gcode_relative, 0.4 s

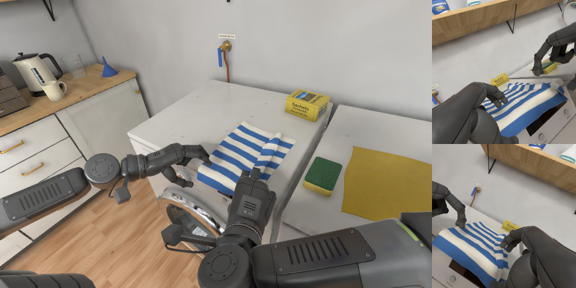R 396 204 37, 53 32 -78, 80 11 59, 60, tips 14 9 124, 24 84 126, 7 84 125, -10 40 66, -21 39 60. L 401 349 25, 47 -41 -78, -76 27 -59, 60, tips 14 -10 124, 24 -85 125, 6 -85 125, -10 -40 66, -21 -39 60. Head 36 32. Camera 146 57 427, 59 50 -63, 58 -81 -9

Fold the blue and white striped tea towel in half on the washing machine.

T2 G91 G1 X0.1 Y0.9 Z-1.1 A0.0 B0.0 C0.0 S60.0
